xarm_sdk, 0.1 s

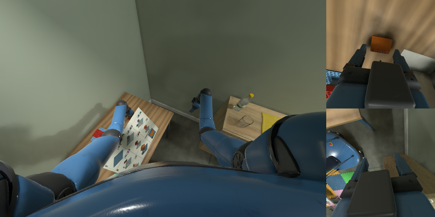R 572 -340 888, 12 16 -98, 81 -59 0, 78. L 601 221 807, 8 -3 -100, -41 -91 0, 79. Base. Camera 98 -10 1704, 52 -7 -85, -14 -99 0
right.set_servo_cartesian([572.2, -340.1, 887.9, 179.9, -11.8, 53.6])
right.set_gripper_position(701)
left.set_servo_cartesian([601.3, 221.4, 807.4, -180.0, -4.7, -24.0])
left.set_gripper_position(718)
base.move(0.0, 0.0, 0.0)

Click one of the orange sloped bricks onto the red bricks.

right.set_servo_cartesian([572.4, -340.0, 888.1, 179.9, -11.8, 53.6])
left.set_servo_cartesian([602.4, 220.5, 796.9, -180.0, -4.7, -24.5])
